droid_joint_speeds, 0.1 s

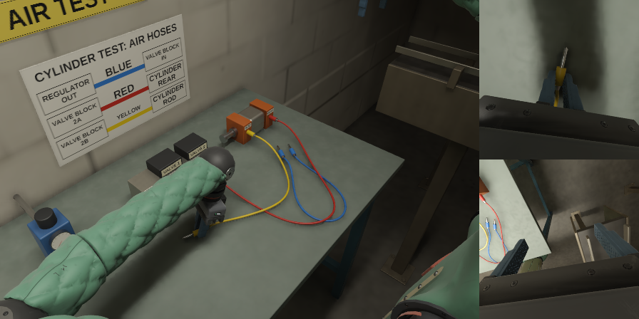R joints 125 65 -99 81 -79 114 -163, 739 -623 375, 0 1 -100, 0 -100 -1, 110. L joints 96 46 -97 125 85 -99 155, 630 181 15, 5 26 -96, 97 -23 0, 14. Torso joints 530. Camera 102 510 783, 57 -50 -65, -66 -75 0

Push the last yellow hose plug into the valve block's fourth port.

[0.00, 0.00, 0.00, 0.00, 0.00, 0.00, 0.00, 0.00, 0.12, 0.01, 0.13, 0.02, 0.13, -0.08, -0.18, 1.00, 0.001]
